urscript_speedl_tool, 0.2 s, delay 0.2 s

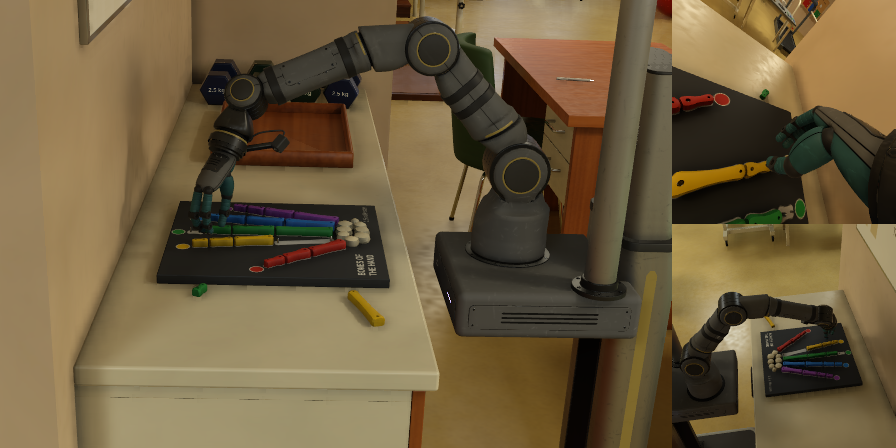R -174 599 1567, 2 100 -1, -54 0 -84, 23, tips 12 22 104, 17 57 105, 3 58 105. Base. Camera 658, 1 35 94, 100 -4 0

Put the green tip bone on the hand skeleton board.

speedl(in_tool([0.049, 0.045, 0.003, -0.02, -0.01, 0.66]), a=5)
rq_move(181)
set_thumb([0.000, 0.000, 0.000])
set_index([0.000, 0.000, 0.000])
set_middle([0.000, 0.000, 0.000])
set_base([0.000, 0.000, 0.00])
